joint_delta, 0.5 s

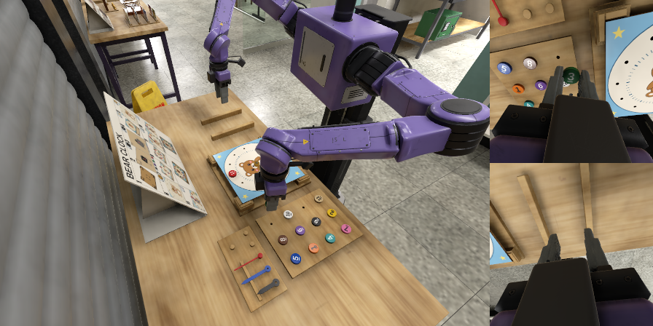R joints 130 27 48 109 99 74 -149, 458 -107 134, 0 0 -100, 17 -99 0, 40. L joints 128 77 42 108 -58 -93 43, 455 402 86, 0 0 -100, -22 -98 0, 26. Torso joints 731. Base. Camera 636 738 646, -21 -65 -73, -95 32 -2

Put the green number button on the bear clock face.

R501500500500500501499500 L486332512584521594763491 T499 B500500500
